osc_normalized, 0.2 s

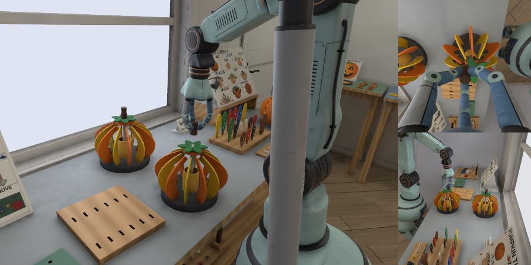R 310 -48 233, 1 1 -100, -84 54 0, 13, tips 0 -14 147, 13 8 147, -13 8 146. Base. Camera -176 614 564, 53 -75 -40, -80 -60 8

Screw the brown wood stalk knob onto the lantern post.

[-0.096, 0.121, 0.000, -0.016, -0.003, 0.215, 1.00, 0.000, 0.000, 0.000, 0.000, 0.000, 0.000, 0.000, 0.000, 0.000, 0.000, 0.000, 0.000]
